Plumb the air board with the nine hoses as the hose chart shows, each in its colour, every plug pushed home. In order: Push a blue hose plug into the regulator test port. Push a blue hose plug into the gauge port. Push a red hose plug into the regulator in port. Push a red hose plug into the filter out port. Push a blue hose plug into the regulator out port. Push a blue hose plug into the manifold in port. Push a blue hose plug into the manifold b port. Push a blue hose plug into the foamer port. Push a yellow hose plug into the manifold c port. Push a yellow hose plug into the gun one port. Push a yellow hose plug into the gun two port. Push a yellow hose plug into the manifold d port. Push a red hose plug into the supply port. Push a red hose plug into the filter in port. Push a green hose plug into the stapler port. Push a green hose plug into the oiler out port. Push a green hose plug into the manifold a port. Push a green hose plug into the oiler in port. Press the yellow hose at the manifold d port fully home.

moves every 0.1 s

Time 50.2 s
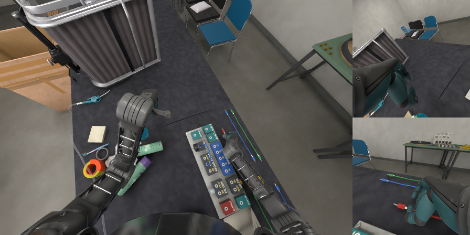C568 R596714306483587547595500533011t517528607i517566608m506543574r490540567e608634198 L479618312500600500501500400011t518472606i518435607m506457575r490459566e442639244 E500569

hold
hold
hold
R498503504
R496507510
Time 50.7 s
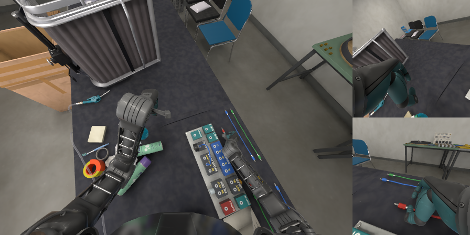C568 R596715307483587547595500533011t517528607i517566608m506543574r490540567e607634198 L479618312500600500501500400011t518472606i518435607m506457575r490459566e442639244 E500569

R494512514500499500500
R493515514500498499500e491507517
R495516511
R497514509
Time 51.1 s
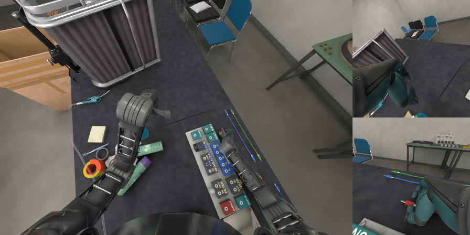C568 R593721312483587547594499534011t517528607i517566608m506543574r490540567e603637204 L479618312500600500501500400011t518472606i518435607m506457575r490459566e442639244 E500569

R498511505
R499509502
hold
hold
